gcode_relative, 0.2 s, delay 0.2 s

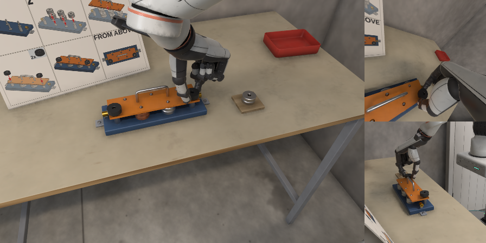R 624 142 72, -2 -1 -100, 54 -84 0, 16, tips 21 40 176, 22 92 178, 10 64 89, -15 61 79, -31 60 72. Camera 139 359 507, 65 -25 -72, -36 -93 0

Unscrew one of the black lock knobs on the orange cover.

G91 G1 X0.5 Y-0.7 Z1.2 A0.2 B-0.1 C8.0 S1.2
